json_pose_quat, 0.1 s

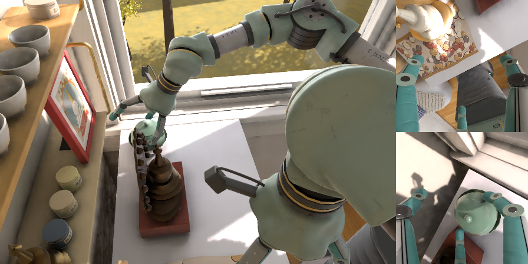R 673 -476 90, 53 -2 -85, -85 4 -53, 109, tips 0 -77 146, 50 23 150, -51 23 149. L 476 -61 251, 0 0 -100, 0 -100 0, 142, tips 0 82 147, 71 -41 147, -71 -41 147. Camera 599 56 623, -10 -67 -73, -99 14 1
{"right": {"position": [0.673, -0.476, 0.090], "rotation": [0.192, -0.665, 0.694, -0.196], "gripper": 0.109, "thumb": [0.000, -0.077, 0.146], "index": [0.050, 0.023, 0.150], "middle": [-0.051, 0.023, 0.149]}, "left": {"position": [0.476, -0.061, 0.251], "rotation": [0.001, -1.000, 0.000, 0.001], "gripper": 0.142, "thumb": [0.000, 0.082, 0.147], "index": [0.071, -0.041, 0.147], "middle": [-0.071, -0.041, 0.147]}}

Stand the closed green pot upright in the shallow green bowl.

{"right": {"position": [0.659, -0.475, 0.132], "rotation": [0.191, -0.665, 0.695, -0.195], "gripper": 0.131, "thumb": [0.000, -0.081, 0.146], "index": [0.064, 0.035, 0.149], "middle": [-0.064, 0.034, 0.148]}, "left": {"rotation": [0.000, -1.000, 0.000, 0.000]}}
